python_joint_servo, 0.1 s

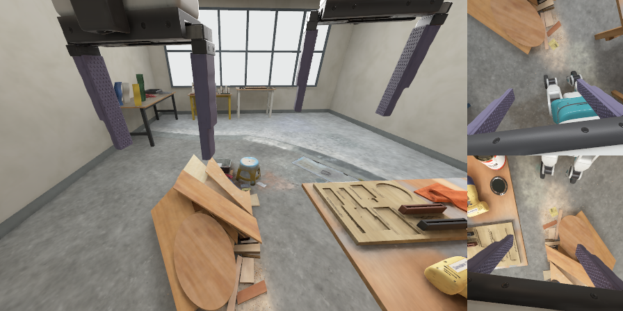R joints 139 5 -113 42 -44 115 -142, 480 -101 1337, 0 0 -100, 0 100 0, 128. L joints 138 36 -87 94 134 -115 69, 336 165 1301, 0 0 -100, 0 -100 0, 128. Torso joints 402. Base. Head 13 29. Camera 160 20 1397, 85 19 -49, 22 -98 0
right.servo_j([2.429, 0.094, -1.973, 0.742, -0.769, 2.010, -2.487])
right.gripper.move(0.128)
left.servo_j([2.400, 0.631, -1.522, 1.640, 2.337, -2.010, 1.206])
left.gripper.move(0.128)
torso.move(0.402)
base.move(0.000, 0.000, 0.000)
head.move(0.223, 0.513)

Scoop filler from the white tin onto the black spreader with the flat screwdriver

right.servo_j([2.425, 0.092, -1.974, 0.736, -0.771, 2.010, -2.491])
left.servo_j([2.398, 0.628, -1.524, 1.636, 2.334, -2.010, 1.204])
base.move(0.000, 0.000, -0.007)
